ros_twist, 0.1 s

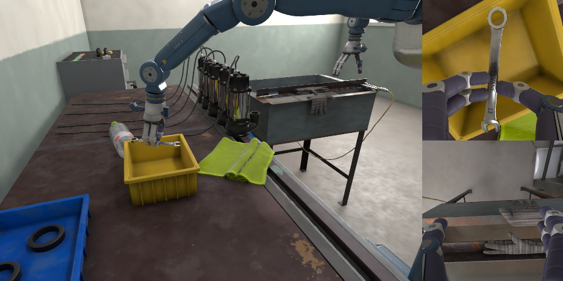R 660 -225 246, 0 0 -100, 0 100 0, 126, tips 0 -75 146, 12 74 147, -12 74 147. L 360 783 140, 9 9 -99, 87 -49 4, 7, tips 0 12 129, 12 -11 133, -12 -12 131. Camera -442 830 511, 87 -26 -42, -29 -96 -2

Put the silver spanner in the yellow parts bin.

right_twist: {linear: {x: 0.000, y: 0.000, z: 0.000}, angular: {x: 0.00, y: 0.00, z: 0.00}}
right_gripper: {position: 0.126}
right_thumb: {thumb_x: 0.000, thumb_y: 0.000, thumb_z: 0.000}
right_index: {index_x: 0.000, index_y: 0.000, index_z: 0.000}
right_middle: {middle_x: 0.000, middle_y: 0.000, middle_z: 0.000}
left_twist: {linear: {x: -0.011, y: -0.008, z: -0.113}, angular: {x: 0.09, y: -0.09, z: -0.59}}
left_gripper: {position: 0.000}
left_thumb: {thumb_x: 0.000, thumb_y: 0.000, thumb_z: 0.000}
left_index: {index_x: 0.000, index_y: 0.000, index_z: 0.000}
left_middle: {middle_x: 0.000, middle_y: 0.000, middle_z: 0.000}
